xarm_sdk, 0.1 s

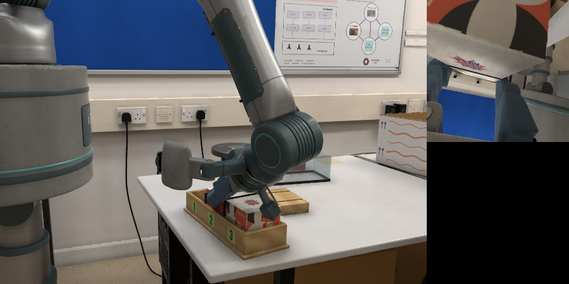R 400 -262 70, -15 80 -59, -98 -18 0, 79. Camera 184 -911 318, 30 93 -20, 95 -31 0
arm.set_servo_cartesian([399.7, -261.9, 70.3, 179.5, 54.0, -79.9])
arm.set_gripper_position(749)

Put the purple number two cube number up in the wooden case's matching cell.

arm.set_servo_cartesian([397.5, -262.9, 69.9, 179.6, 54.1, -79.9])
arm.set_gripper_position(850)
